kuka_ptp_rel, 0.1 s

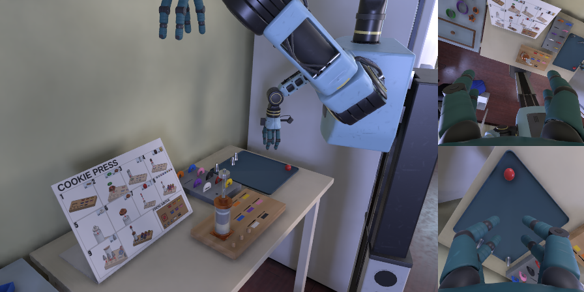R joints 47 89 -86 103 78 -52 -97, 331 -463 139, 0 0 -100, -42 91 0, 35, tips 19 -25 131, 19 26 131, -19 25 131, -19 -25 131. L joints 136 34 -100 75 -56 115 -45, 448 193 669, 0 0 -100, 0 -100 0, 112, tips 19 66 131, 19 -66 131, -19 -66 131, -19 66 131. Torso joints 886. Base. Camera 119 920 745, 28 -87 -41, -95 -32 2

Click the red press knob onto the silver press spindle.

R: PTP_REL {A1 -1.76, A2 0.35, A3 -1.36, A4 -0.77, A5 -0.34, A6 3.35, A7 -2.59}
